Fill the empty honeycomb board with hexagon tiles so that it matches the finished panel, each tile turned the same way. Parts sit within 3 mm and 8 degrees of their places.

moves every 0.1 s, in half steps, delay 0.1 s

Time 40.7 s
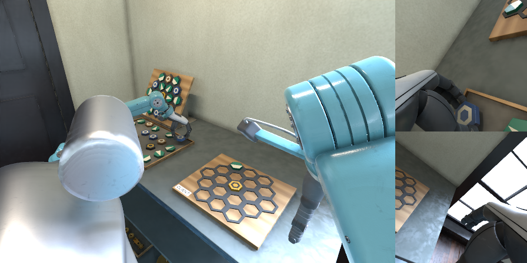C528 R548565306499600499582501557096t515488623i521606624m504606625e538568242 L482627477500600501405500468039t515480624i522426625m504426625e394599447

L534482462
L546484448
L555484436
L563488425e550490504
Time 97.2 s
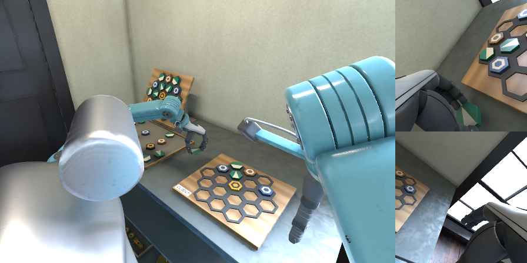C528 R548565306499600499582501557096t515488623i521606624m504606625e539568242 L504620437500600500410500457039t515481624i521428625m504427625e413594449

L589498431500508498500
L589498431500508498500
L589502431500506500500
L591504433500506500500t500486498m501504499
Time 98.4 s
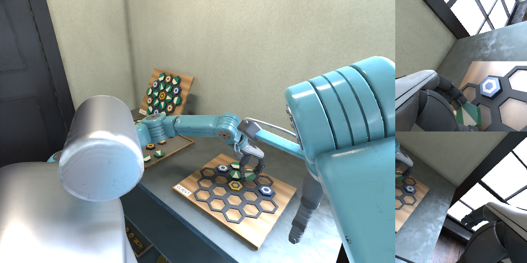C528 R548565306499600500582501557096t515488623i521606624m504606625e539569242 L551622401500600500405500467039t514481625i522428625m505427625e464590425

L508520494e502504496
L502520498
L500516500
L500514500
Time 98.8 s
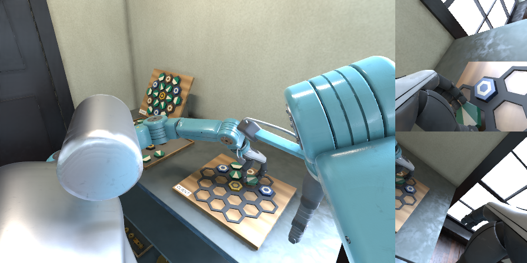C528 R548565306499600500582501557096t515488623i521606624m504606625e539568242 L553626400500600501405500468039t514481625i522428625m505427625e465591423

L498508500
L498502500
hold
Lt502486498
L500500500
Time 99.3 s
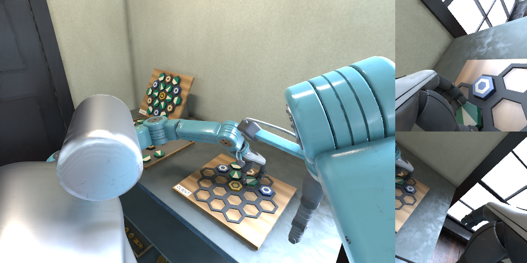C528 R548565306499600500582501557096t515488623i521606624m504606625e539568242 L553628400500600500405500468039t514481625i522428625m505427625e465592424

hold
L500500502
L500502502
L500504500
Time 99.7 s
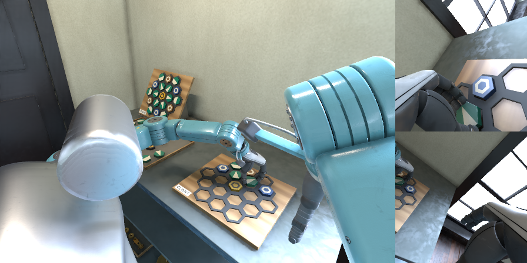C528 R548565306499600500582501557096t515488623i521606624m504606625e539568242 L553628400500600500405500468039t515481625i522428625m505427625e465592424

L500506500
L500506500
L500504500
L500504500
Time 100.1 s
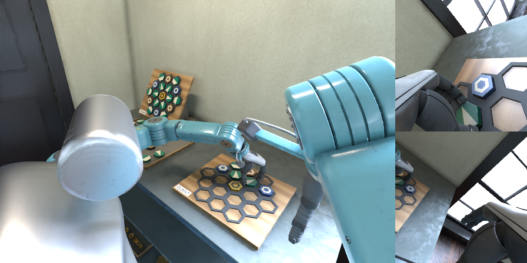C528 R548565306499600500582501557096t515488623i521606624m504606625e539568242 L553629400500600500405500468039t515481625i522428625m505427625e465593424

hold
hold
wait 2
L500502500t501493499i500504500m500502500
Lt499500500i500501500m500501500
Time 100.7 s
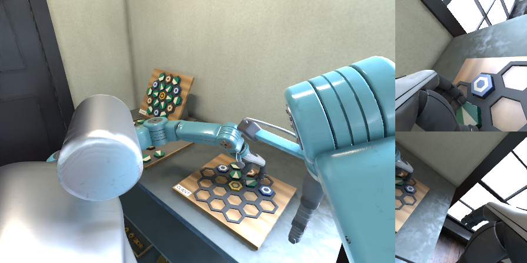C528 R548565306499600500582501557096t515488623i521606624m504606625e539568242 L553629400500600500405500468039t515481625i522428625m505427625e465593424

Lt500501500i500499500m500499500
Lt500501500i500498500m500498500
Lt500502500i500498500m500497500
Lt500502500i500497500m500497500
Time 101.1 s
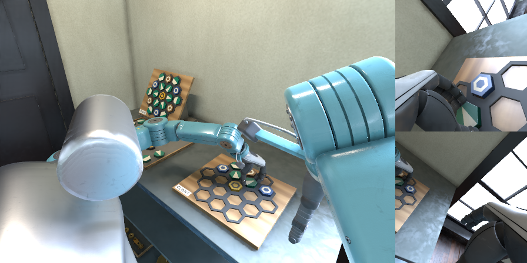C528 R548565306499600500582501557096t515488623i521606624m504606625e539568242 L553630400500600500405500468042t515483625i522426626m505426626e465593424

Lt500502500
Lt500501500
Lt500499500
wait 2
L500494502i499500500
L500488502
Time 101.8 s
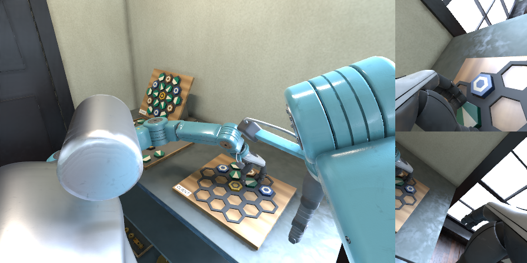C528 R548565306499600500582501557096t515488623i521606624m504606625e539568242 L553630400500600500405500468046t515484625i522423626m504423626e465593424

L500480500
L500474498
L492474500500504500500
L482478506500506500500
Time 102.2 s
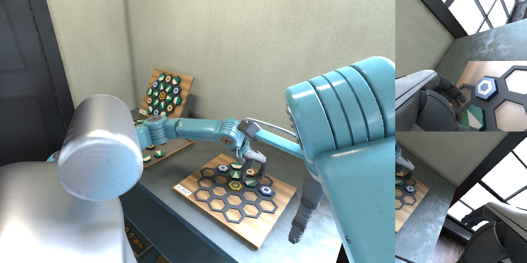C528 R548565306499600500582501557096t515488623i521606624m504606625e539568242 L553625400500600500405500468046t515484625i521423626m504423626e465591424

L466484514500510500500
L450488520500514500500
L434492525498518502500e440500551
L420494529498522502500
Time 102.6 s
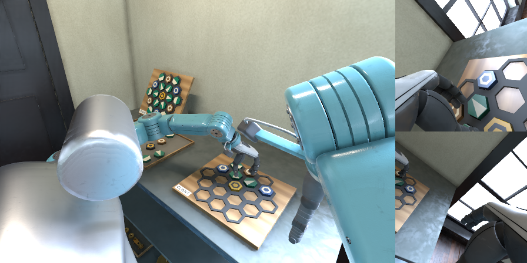C528 R548565306499600500582501557096t515488623i521606624m504606625e539568242 L545622403501600501403501476046t515484625i521423626m504423626e459591429

L404496535500526500500
L394500539500528500500
L392498539500530502500
L394496537500530502500
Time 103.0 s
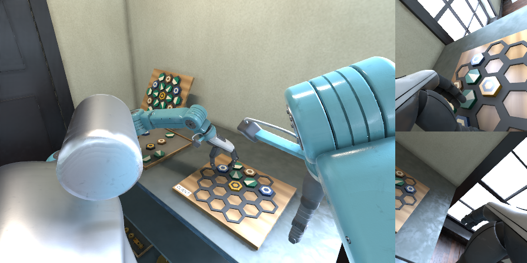C528 R548565306499600500582501557096t515488623i521606624m504606625e539568242 L524621411501600500400501495046t515484625i521423626m504423626e440593442

L394496535498530502500
L394500537498530502500e390506521
L396500539500530502500
L396500539500530502500
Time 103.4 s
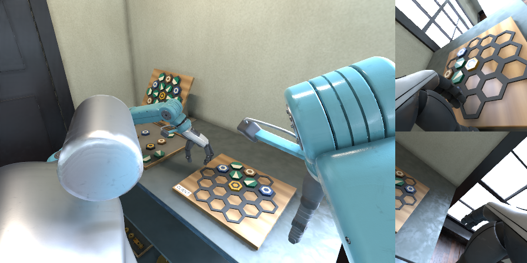C528 R548565306499600500582501557096t515488623i521606624m504606625e539569242 L501621418501600500402501517046t515484625i521423626m505423626e417596448

L392500539500530502500
L390504539498530502500
L392504539498530502500
L396502539500530502500
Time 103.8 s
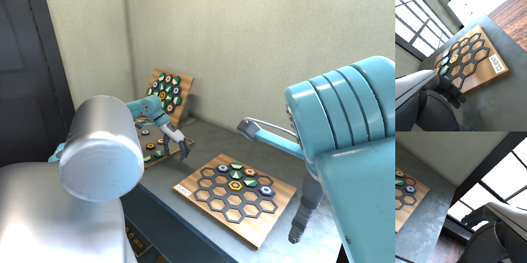C528 R548565306499600500582501557096t515488623i521606624m504606625e539569242 L478621426501600500408501539046t515484625i521423626m505423626e393598447

L402502535500528502500
L410504531498526502500
L422508529498524502500
L436510525500520502500
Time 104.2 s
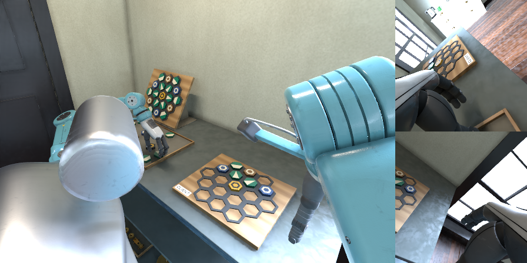C528 R548565306499600500582501557096t515488623i521606624m504606625e539569242 L459622433501600500416501554046t515484625i521423626m505423626e374597440

L450510522500514502500
L462510516500510502500
L474512510500508502500
L484516504
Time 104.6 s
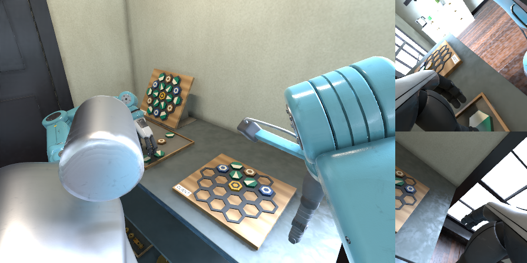C528 R548565306499600500582501557096t515488623i521606624m504606625e539569242 L447624437500600500424500564046t515484625i521423626m505423626e367596436

L494518502500502500500
L500518502
L502516502
L502512500
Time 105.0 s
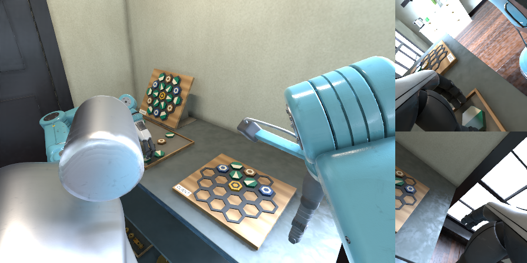C528 R548565306499600500582501557096t515488623i521606624m504606625e539569242 L446628438500600500425500566046t515484625i521423626m505423626e365595434

hold
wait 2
L500500500t500502500i500498500m500498500
L500504502
L502508502
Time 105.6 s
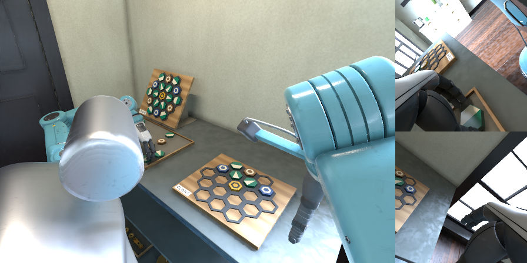C528 R548565306499600500582501557096t515488623i521606624m504606625e539569242 L446629438500600500425500566047t515484625i521423626m504422626e365595434

L502510500
L502510500
L500510500
L500510500
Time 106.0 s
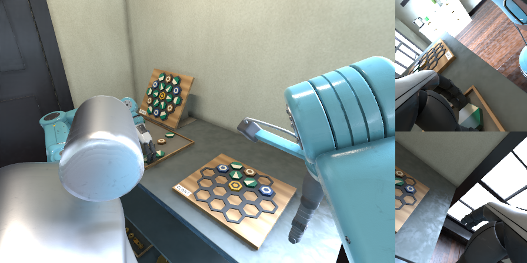C528 R548565306499600500582501557096t515488623i521606624m504606625e539569242 L446631438500600500425500566050t515486625i521421626m504421626e365595434

L500510500
L500508500
L500504502
L502502502
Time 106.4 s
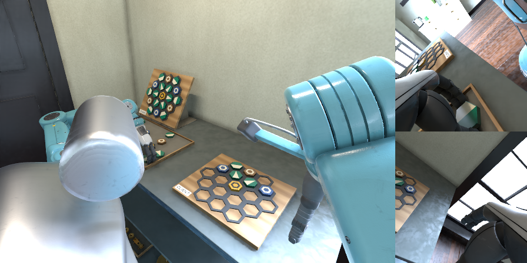C528 R548565306499600500582501557096t515488623i521606624m504606625e539569242 L446633438500600500425500566050t515486625i521421626m504421626e364595434

hold
L500500500
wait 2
Lt500494500i500505500m500506500
hold
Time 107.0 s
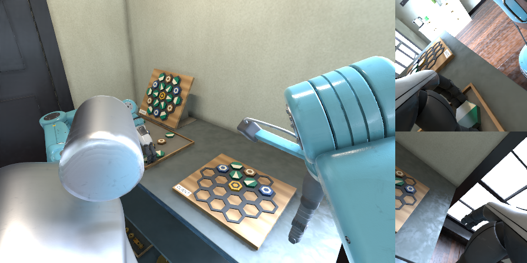C528 R548565306499600500582501557096t515488623i521606624m504606625e539569242 L446633438500600500425500566049t515486625i521421626m504421626e364595434

Lt500494500i500505500m500506500
Lt500499500m500501500
Lt501494499i500503499m500502499
Lt501489498i500506499m500504499
Lt501485497i500508498m500505498
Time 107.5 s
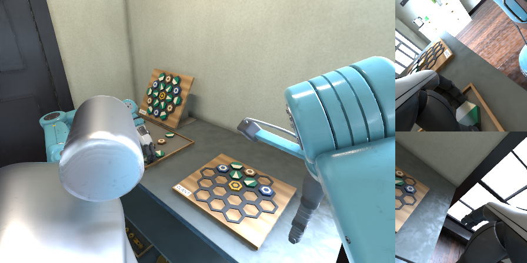C528 R548565306499600500582501557096t515488623i521606624m504606625e539569242 L446633438500600500425500566041t515482625i521426626m504426626e364595434

hold
Li500510498m500506498
L500496500t500486497
L500490500m500506499
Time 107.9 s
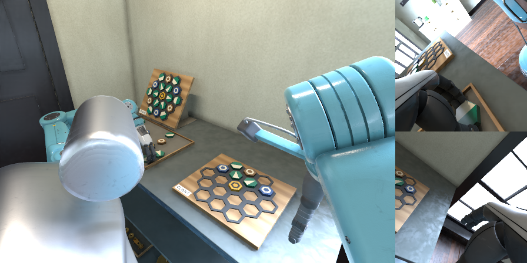C528 R548565306499600500582501557096t515488623i521606624m504606625e539569242 L446633438500600500425500566039t515480625i521426625m504426625e364595434

L500482500
L500472498
L504466496
L514466494
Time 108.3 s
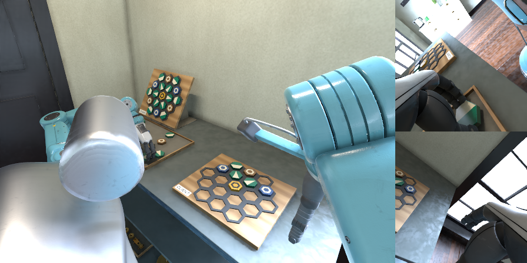C528 R548565306499600500582501557096t515488623i521606624m504606625e539569242 L446629438500600500425500566039t515481624i521427625m504426625e365595435

L526472490
L538480486
L552484482
L566488477e562504531
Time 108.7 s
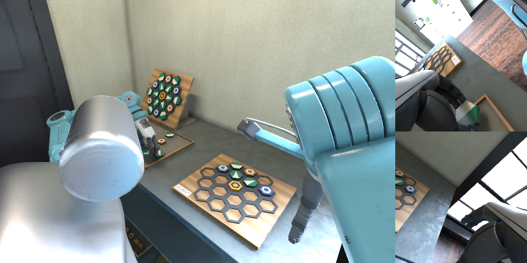C528 R548565306499600500582501557096t515488623i521606624m504606625e539569242 L452623436500600500425500566039t515481624i521427625m504426625e370596438

L582488471
L592488467e590502533
L598492469500502500500
L598494469
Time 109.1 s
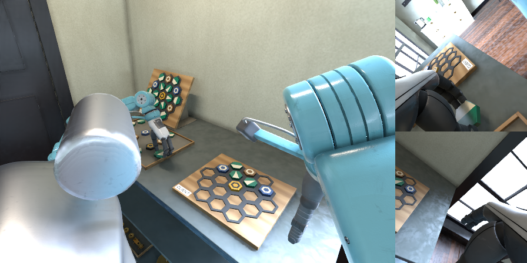C528 R548565306499600500582501557096t515488623i521606624m504606625e538568241 L468621430500600500425500566039t515481624i521427625m504426625e387598445

L596498469
L598500471e596496507
L594500473
L588502473
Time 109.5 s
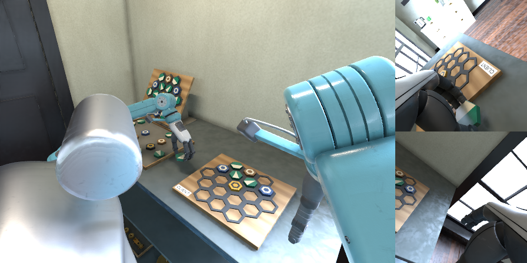C528 R548565306499600499582501557096t515488623i521606624m504606625e539568242 L490620424499600500425500566039t515480624i521427625m504426625e409598449

L578504475500502498500
L568506477
L556508480
L542508484t502486497
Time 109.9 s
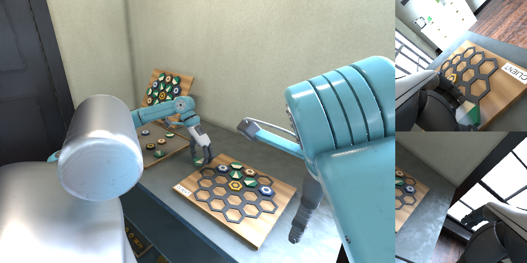C528 R548565306499600500582501557096t515488623i521606624m504606625e539568242 L507621418499600500426500567039t515480624i521427625m504426625e426597447

L528512488
L518518494
L510522496
L504522498
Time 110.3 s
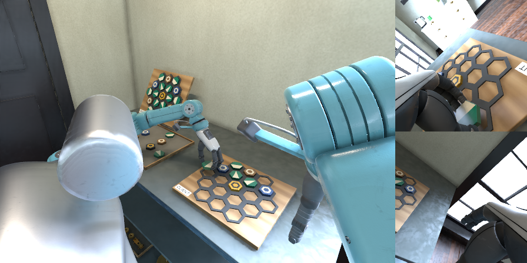C528 R548565306499600500582501557096t515488623i521606624m504606625e539568242 L514623416500600500426500567039t515481624i521427625m504426625e432598445

L500518498
L500514500
L500508500
hold
